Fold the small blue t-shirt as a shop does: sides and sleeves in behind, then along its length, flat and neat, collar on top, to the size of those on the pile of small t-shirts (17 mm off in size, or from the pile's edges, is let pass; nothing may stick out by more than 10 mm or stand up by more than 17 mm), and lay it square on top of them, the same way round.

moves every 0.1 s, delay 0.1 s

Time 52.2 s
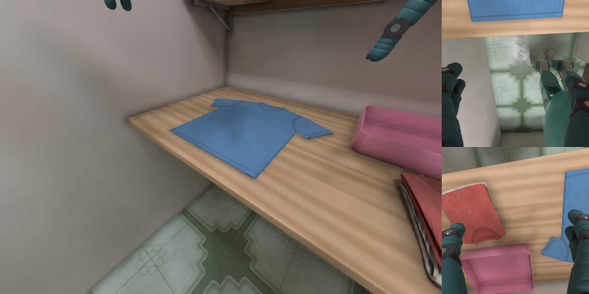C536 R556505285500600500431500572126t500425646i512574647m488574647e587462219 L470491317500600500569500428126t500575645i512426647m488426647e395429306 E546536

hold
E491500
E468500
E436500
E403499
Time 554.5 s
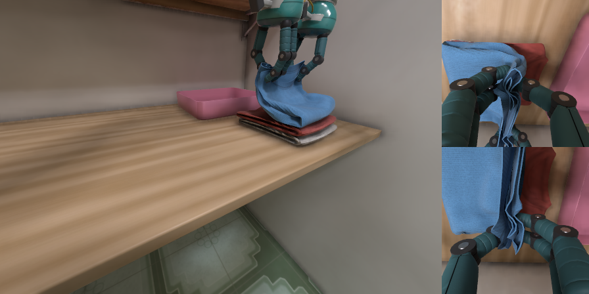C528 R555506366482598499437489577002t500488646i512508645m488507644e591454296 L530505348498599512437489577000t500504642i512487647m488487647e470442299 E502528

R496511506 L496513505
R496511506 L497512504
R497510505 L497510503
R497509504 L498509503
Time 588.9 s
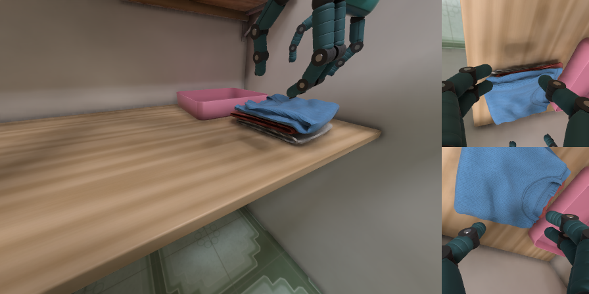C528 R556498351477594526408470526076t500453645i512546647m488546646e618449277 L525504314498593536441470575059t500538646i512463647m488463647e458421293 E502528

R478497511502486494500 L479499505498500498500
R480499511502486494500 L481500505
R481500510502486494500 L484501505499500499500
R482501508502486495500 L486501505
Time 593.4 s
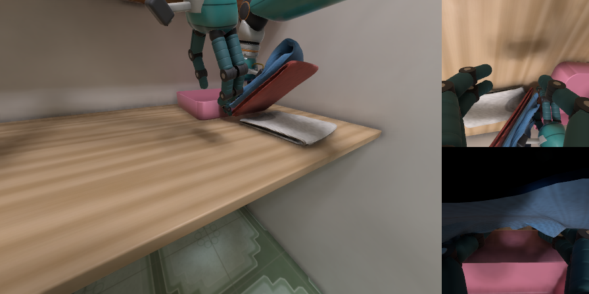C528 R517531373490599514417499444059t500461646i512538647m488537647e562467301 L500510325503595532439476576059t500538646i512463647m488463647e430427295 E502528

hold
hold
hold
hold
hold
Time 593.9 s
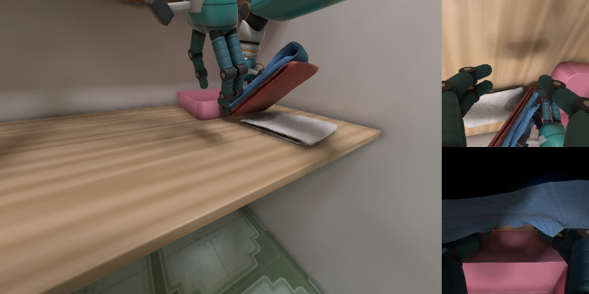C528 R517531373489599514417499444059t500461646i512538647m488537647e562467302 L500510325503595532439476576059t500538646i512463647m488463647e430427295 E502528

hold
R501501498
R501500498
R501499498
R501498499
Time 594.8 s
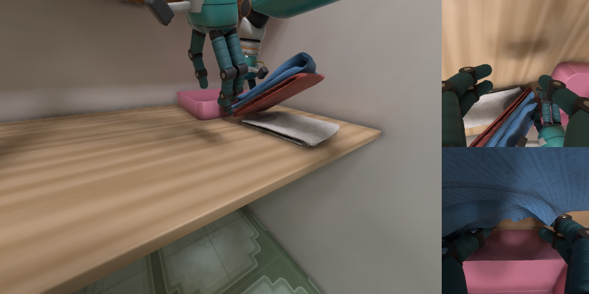C528 R517529372490599514417499444059t500462646i512538647m488537647e563466302 L500510325503595532439476576059t500538646i512463647m488463647e430427295 E502528

R501498500
R500499500
R500499500
R501498499t500499501
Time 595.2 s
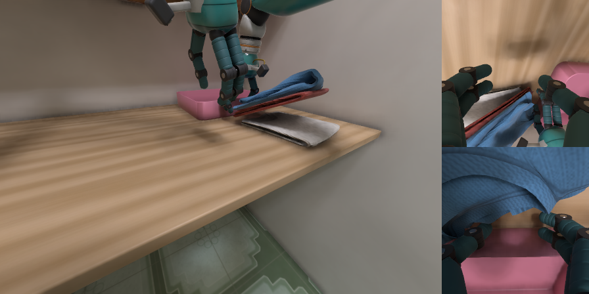C528 R517528372490599514417499445059t500461645i512538647m488537647e564465302 L500510325503595532439476576059t500538646i512463647m488463647e430427295 E502528

R501498499
R500499500
R500500500
R500500500
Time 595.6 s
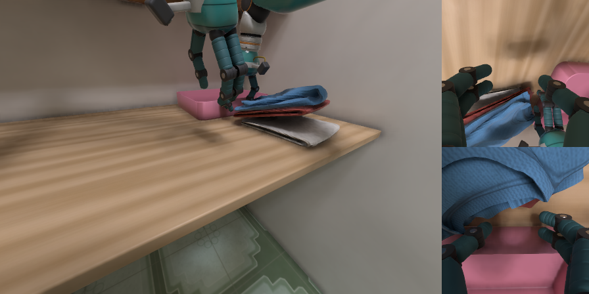C528 R518527372490599514417499445059t500461645i512538647m488537647e564465302 L500510325503595532439476576059t500538646i512463647m488463647e430427295 E502528

R500499499
R500499499
hold
R500501500
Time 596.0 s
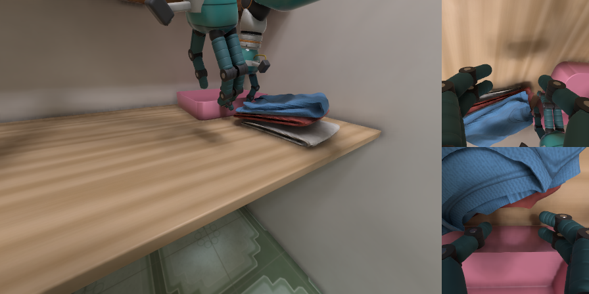C528 R518526372490599514417499445059t500461645i512538647m488537647e565464302 L500510325503595532439476576059t500538646i512463647m488463647e430427295 E502528

hold
hold
hold
hold
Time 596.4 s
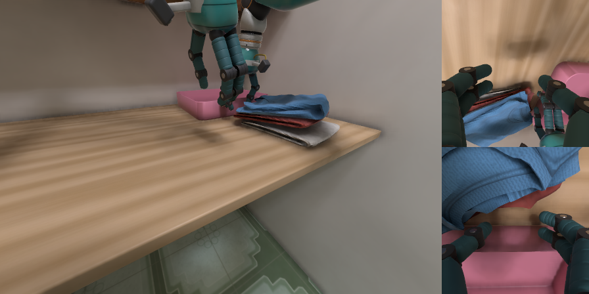C528 R518526372490599514417499445060t500461645i512538647m488537647e565464302 L500510325503595532439476576059t500538646i512463647m488463647e430427295 E502528

hold
hold
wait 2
R500500500
R500499500
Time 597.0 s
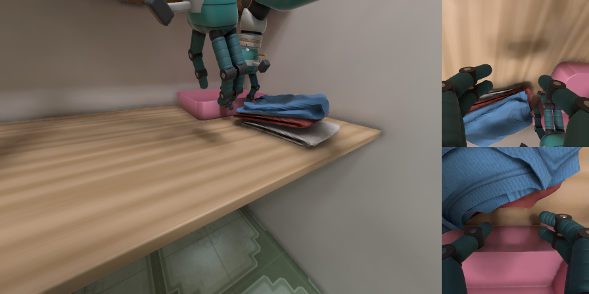C528 R518526372490599514417499445060t500461645i512538647m488537647e565464302 L500510325503595532439476576059t500538646i512463647m488463647e430427295 E502528

R500499500
R500499500
R500499500
R501498499
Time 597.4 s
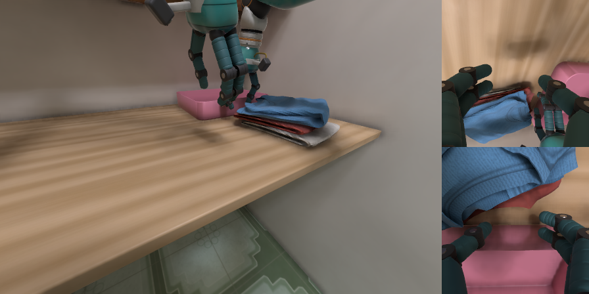C528 R518525372490599513417499445060t500461646i512538647m488537647e565464302 L500510325503595532439476576059t500538646i512463647m488463647e430427295 E502528

R501497500
R500497500
R499498500
hold
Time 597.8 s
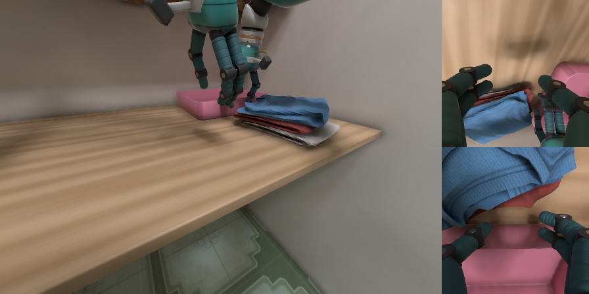C528 R518524372490599513417499445060t500461646i512538647m488537647e566463302 L500510325503595532439476576059t500538646i512463647m488463647e430427295 E502528

Rt500501500
hold
R500499500
R501495499
R501491499501501501500 L499500500
R501488499501502502500
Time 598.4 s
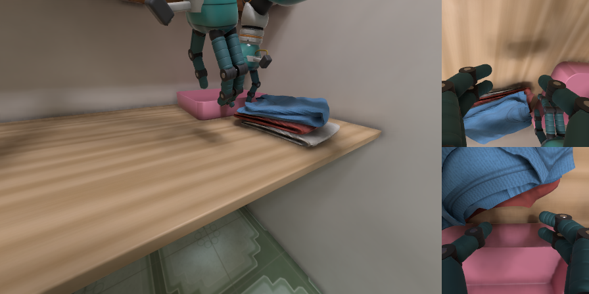C528 R518523372490599513417499445059t500461646i512538647m488537647e566463301 L500510325503595532439476576059t500538646i512463647m488463647e430427295 E502528

R501486500501502502500
R502485499501502501500
R502485498501502501500 L501500500
R502485498501502502500
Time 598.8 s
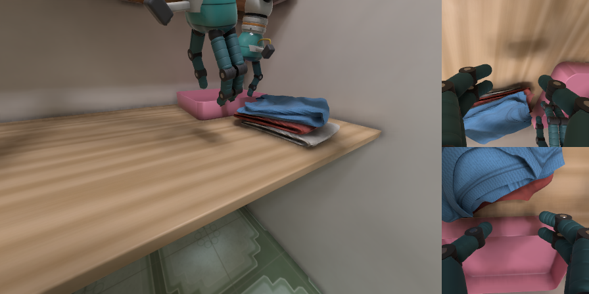C528 R519516371488598516415498447059t500461646i512538647m488537647e570459301 L500510325503595532439476576059t500538646i512463647m488463647e430427295 E502528

R503485499501503502500 L501499500
R504487500501504503500 L501499500
R504489500501504503500 L501499500
R503494499500503502500
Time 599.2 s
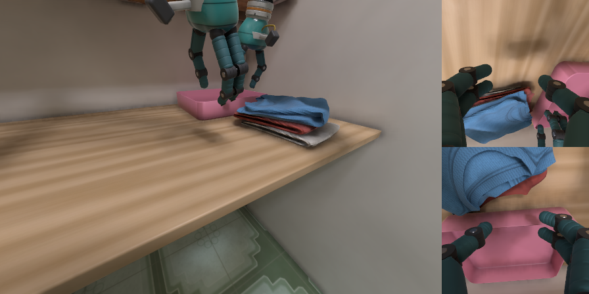C528 R520511371485597518413496451059t500461646i512538647m488537647e574457301 L500509325503595532439476576059t500538646i512463647m488463647e430426295 E502528

R501497500
L500500500
hold
R500500500500501500500t500496500i500504500m500504500 Lt500504500i500496500m500496500
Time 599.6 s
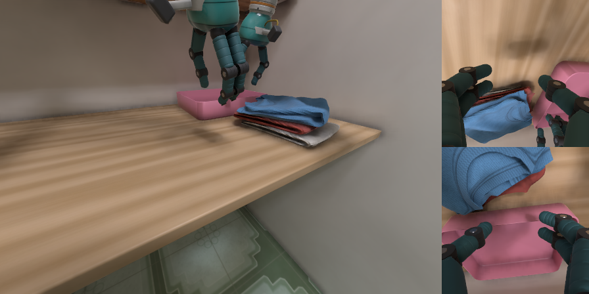C528 R521509371484597518412494453059t500461646i512538647m488537647e575457300 L501509325503595532439476576059t500538646i512463647m488463647e430426295 E502528

R504496501500505503500t500487500i500513500m500513500e506495499 L501500500t500513500i500488500m500487500
R508492502500509505500t500479500i500521500m500521500 L502500499t500517500i500483500m500483500
R512490504499511506500t500475500i500525500m500525500 L503500499499499499500
R513492505499512507500t500483500 L503500500498498498500e501497499
